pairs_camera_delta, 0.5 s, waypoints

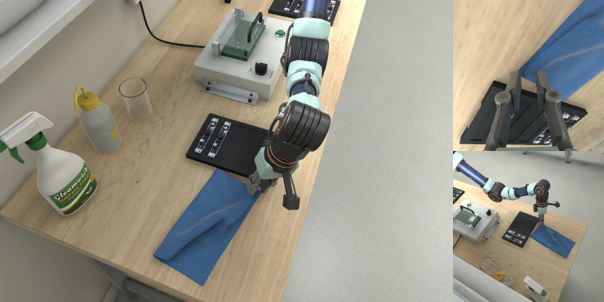R 72 81 771, -25 53 81, -94 7 -33, 20. Base. Camera 703, -1 -59 -81

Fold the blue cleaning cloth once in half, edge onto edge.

position x=-30 y=+15 z=-41 rotation rx=-10.3 ry=+7.4 rz=+10.1 grip=+4 | base forward=+0 left=+0 turn_left=+0.0
